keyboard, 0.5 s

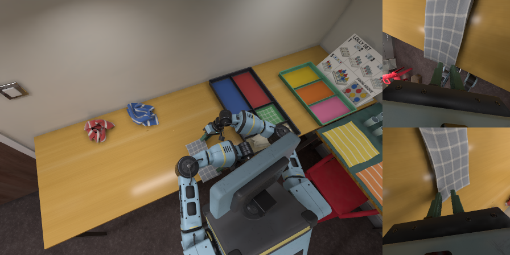R 123 1085 492, -47 86 -21, -78 -52 -35, 22. L 206 1082 304, -47 86 -21, 78 51 36, 18. Base. Camera 1943, 4 89 46, 100 -4 0

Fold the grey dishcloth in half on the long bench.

R> d14 r29 w5 i2 e5 l4 z5 L> a9 r26 s3 i2 e5 l5 z9
